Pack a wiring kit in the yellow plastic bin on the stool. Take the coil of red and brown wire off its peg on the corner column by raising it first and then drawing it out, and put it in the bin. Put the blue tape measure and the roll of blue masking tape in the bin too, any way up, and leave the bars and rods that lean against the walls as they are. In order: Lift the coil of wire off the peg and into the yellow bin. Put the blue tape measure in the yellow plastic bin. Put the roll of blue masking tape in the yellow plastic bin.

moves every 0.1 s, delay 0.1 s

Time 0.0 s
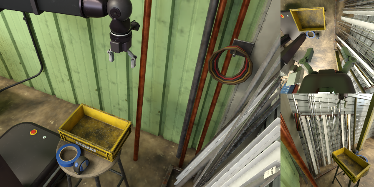C543 R485618414500600500591501458070e462569420

hold
R500501500
R500503500
R500507500e500507500
R500511500e500511500
R500515500e500515500
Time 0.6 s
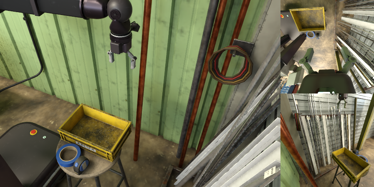C543 R485619414500600500591500458070e462570420

R500518500e500518500
R500521501e500520500
R500524501e500522500
R500527500e500522500
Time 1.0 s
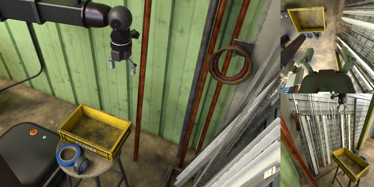C543 R485627414500600501591500458070e462578420

R500529500e500522500
R500529500e500522500
R500528500e500522500
R500529500e500522500
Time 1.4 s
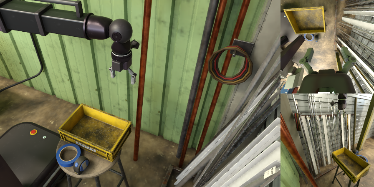C543 R485637414500600500591500458070e462588420

R501528500e500522500
R501528500e500522500
R500528501e500522500
R500528501e499522500
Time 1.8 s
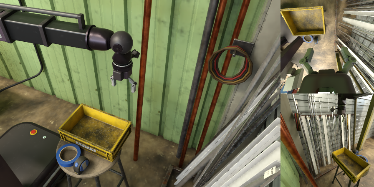C543 R485647414500600501591500458070e462598420

R500528500e500522500
R500528500e500522500
R500528500e500522500
R500529500e500522500
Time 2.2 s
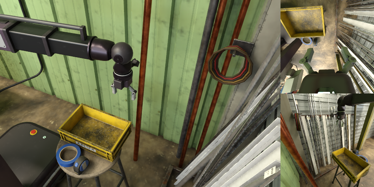C543 R485657414500600501591501458070e462608420

R500529500e500522500
R500529500e500522500
R500529500e500522500
R500529500e500522500
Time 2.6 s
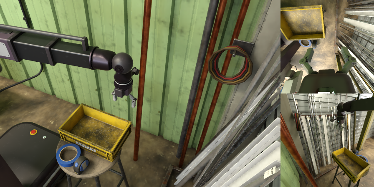C543 R485667414500600500591500458070e462618420

R500529500e500522500
R500529501e500522500
R500528501e500522500
R500529500e500522500
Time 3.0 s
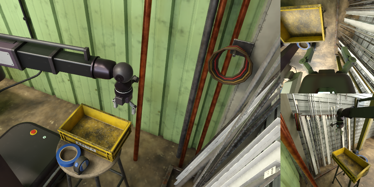C543 R485677414500600501591500458070e462628420

R500529500e500522500
R500529500e500522500
R500528500e500522500
R500528500e500522500
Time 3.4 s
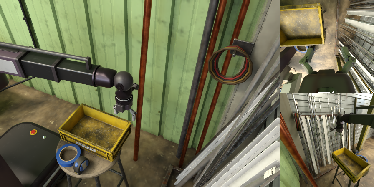C543 R485687414500600500591500458070e462638420

R500528500e500522500
R500528500e500522500
R500527500e500522500
R500525500e500522500
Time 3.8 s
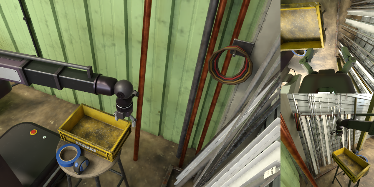C543 R485697414500600500591500458070e462648420

R500521500e500521500
R500515500e500515500
R500509501e500509500
R500504501e500504500
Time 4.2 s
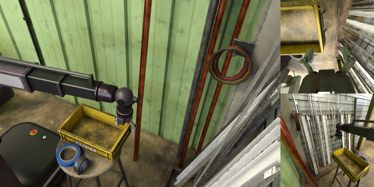C543 R485706414500600501591501458070e462657420

hold
hold
R508500505503503498486
R516500511507507496500
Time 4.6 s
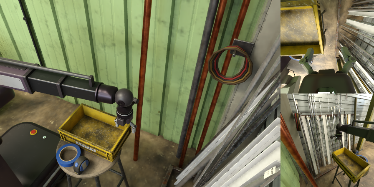C543 R485707414500600501591501458070e462658420

R521499515510510496500
R524497517512511495500
R526496518513511495500
R526494518513511495500
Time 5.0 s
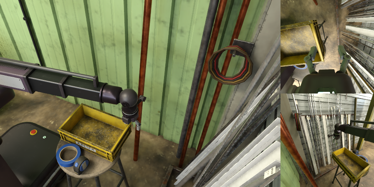C543 R493706420507599514584502446056e467658420

R526493517514512496500
R525492517514512497500
R525492517514512497500
R524491516514511497500
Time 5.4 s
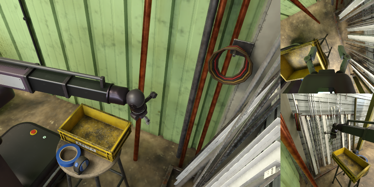C543 R505703428516594531574510433056e473658419

R524490515515511498500
R524489515515511499500
R524487514515511499500
R523486514515510499500
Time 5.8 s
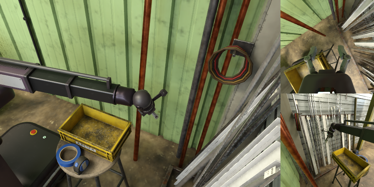C543 R515699435525584547562523425056e480658418

R522486513515510500500
R522486512515510501500
R522485511516510501500
R522484511516509501500
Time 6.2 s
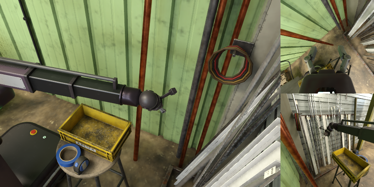C543 R525693441533573560550541423056e486658417

R522483510516509502500
R521482509516509502500
R520482508516508502500
R520481507516507503500
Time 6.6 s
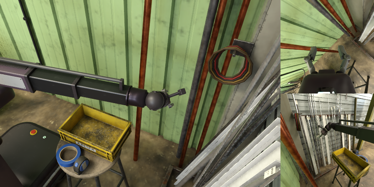C543 R535686445541558571538560430056e492658416

R520481506516507503500
R520481505516508504500
R519480505516507504500
R519481504517506504500
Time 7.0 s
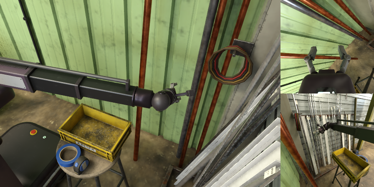C543 R544678448547542578526578443056e498658415

R519481502517506504500
R519481501517506504500
R518480501517505504500
R517480500517505504500
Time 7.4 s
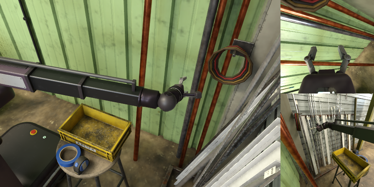C543 R552670449552525582516591462056e503658414

R517481499517504505500
R517481498518504505500
R517481497517504505500
R516481497517503505500
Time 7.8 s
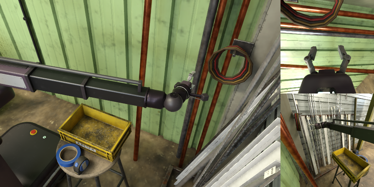C543 R560662449556508583507599486056e509658414

R516480496517502505500
R517481495518502505500
R516482494518502505500
R515482494517502505500
